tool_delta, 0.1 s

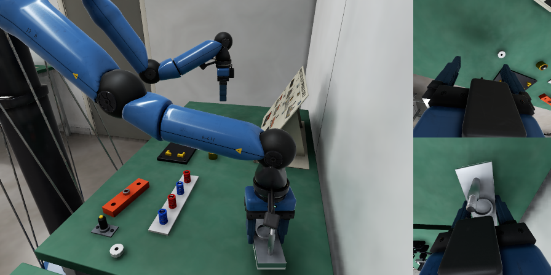R 117 460 402, 0 100 0, 100 0 -2, 56. L 64 355 1093, 0 100 0, -7 0 -100, 94. Base. Camera 512, -1 46 89, 100 3 0

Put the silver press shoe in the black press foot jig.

R500500475500500500490 L499500477 B500500500
